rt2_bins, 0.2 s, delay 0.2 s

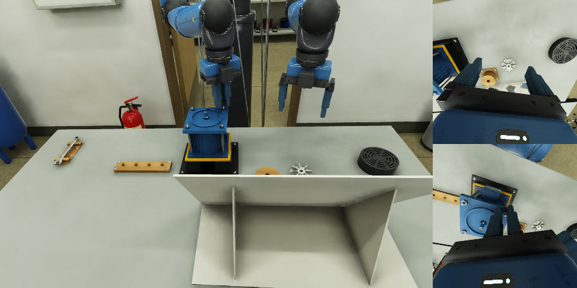R 418 -39 170, 0 0 -100, -45 89 0, 15. L 459 171 169, 0 0 -100, 34 94 0, 94. Camera 1042 -4 525, -78 -7 -63, -5 100 -6

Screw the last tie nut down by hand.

0 128 128 126 128 128 137 215 128 128 128 128 128 128 0
